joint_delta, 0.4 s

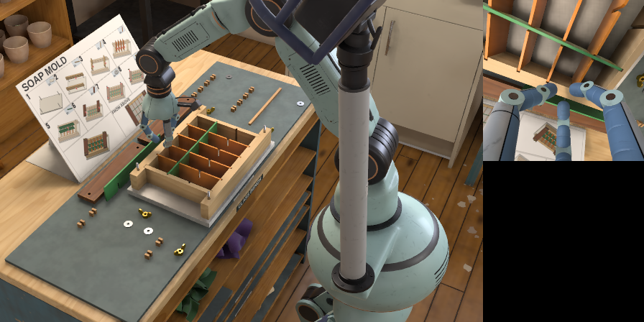R joints -5 24 98 -2 50 -77, 495 43 118, 1 -1 -100, 12 99 -1, 20, tips 0 -18 146, 16 9 146, -16 9 146. Torso joints 280. Base. Camera -285 1069 1168, 35 -66 -66, -88 -48 1

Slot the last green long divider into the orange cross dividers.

R476538434498526100501t500500500i501501500m500500500
